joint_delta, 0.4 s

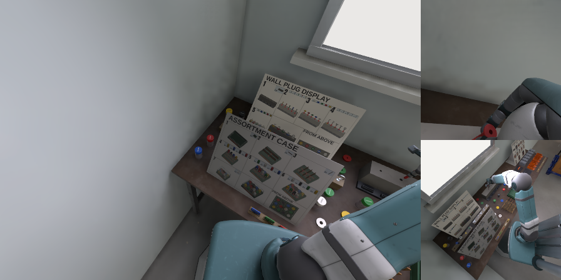R joints 52 40 95 7 5, 472 -495 139, 5 1 -100, 57 -82 2, 0, tips 16 36 124, 16 55 125, 6 45 65. Torso joints 648. Base. Camera 11 188 789, 56 12 -82, 21 -98 0

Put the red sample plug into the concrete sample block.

R499507515473499500t500504499i500495498m500500500 B500500500
